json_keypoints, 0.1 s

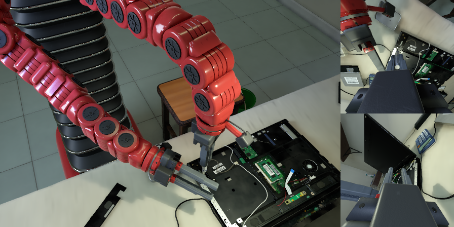R 761 172 111, 77 61 -16, 13 -40 -91, 24. L 691 198 132, 0 0 -100, -50 87 0, 10. Camera 1018 -49 763, -60 27 -75, 43 91 -1
{"right": {"points": [668.5, 98.5, 130.3, 758.3, 181.1, 130.7, 764.0, 163.4, 91.0]}, "left": {"points": [690.8, 197.9, 251.8, 683.7, 210.5, 131.7, 698.7, 184.7, 131.9]}}

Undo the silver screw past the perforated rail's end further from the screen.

{"right": {"points": [668.4, 98.9, 130.6, 758.1, 181.5, 130.9, 763.8, 163.8, 91.2]}, "left": {"points": [690.7, 198.2, 252.0, 686.1, 206.6, 132.0, 696.1, 189.3, 132.1]}}
